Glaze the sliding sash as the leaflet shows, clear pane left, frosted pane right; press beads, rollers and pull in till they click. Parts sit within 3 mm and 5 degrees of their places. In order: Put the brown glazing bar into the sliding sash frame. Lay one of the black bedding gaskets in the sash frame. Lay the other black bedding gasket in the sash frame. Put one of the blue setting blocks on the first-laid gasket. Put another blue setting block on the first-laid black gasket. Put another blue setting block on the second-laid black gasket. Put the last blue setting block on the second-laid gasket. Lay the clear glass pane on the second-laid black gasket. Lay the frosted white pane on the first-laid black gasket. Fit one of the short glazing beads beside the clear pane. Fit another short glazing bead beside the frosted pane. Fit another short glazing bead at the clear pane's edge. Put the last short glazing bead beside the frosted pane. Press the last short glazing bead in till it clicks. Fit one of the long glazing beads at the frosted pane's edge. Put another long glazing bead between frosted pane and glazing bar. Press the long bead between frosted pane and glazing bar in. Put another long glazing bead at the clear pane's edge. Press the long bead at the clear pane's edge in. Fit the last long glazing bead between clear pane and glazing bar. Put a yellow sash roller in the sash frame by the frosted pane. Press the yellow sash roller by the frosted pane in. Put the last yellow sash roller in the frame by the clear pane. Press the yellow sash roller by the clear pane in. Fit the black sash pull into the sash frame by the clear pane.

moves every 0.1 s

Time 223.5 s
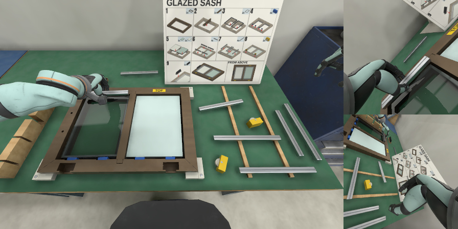C556 R599558315501600501428500569025t513513604i513565606m505537562e633542235 L440594337499597524500524403011t513472604i518448605m503448605e375551265

L500501499501502499500e500500499
L500504499502503498500e499501497
L500506499502502499500e500504499
L500505499
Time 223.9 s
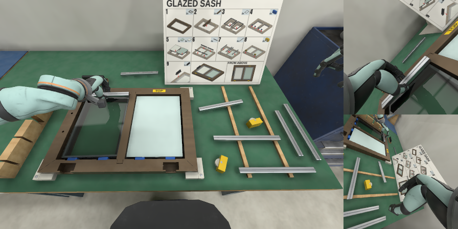C556 R599558315501600501428500569025t513513604i513565606m505537562e633542236 L440596338501597526498526403011t513472604i518448605m503448605e375552264

L498503500
L497501499
L498500499500500501500
L500500499500500503500t500490497i500506498m501504498
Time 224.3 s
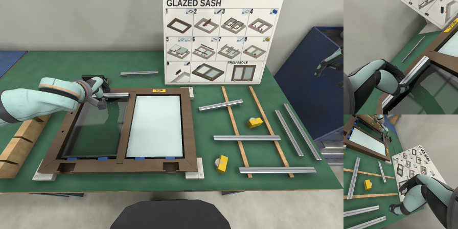C556 R599558315501600501428500569025t513513604i513565606m505537562e633542236 L439597338500597526497526403011t513472604i518448605m503448605e375552264

L500501499t500497499i500502499m500502499
L500501499t500501500i500499500m500499500
Lt500502500i500499500
L499500500t500502500i500498500m500498500
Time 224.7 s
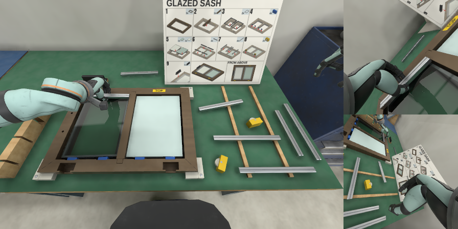C556 R599558315501600501428500569025t513513604i513565606m505537562e633542236 L440598338498597526497526403014t513474604i518446605m503447605e375553265

L499500503t500502500i500498500m500497500
L500499506t500504500i500496500m500494501
L499494503i500498500m500494501
L499489498m500496500
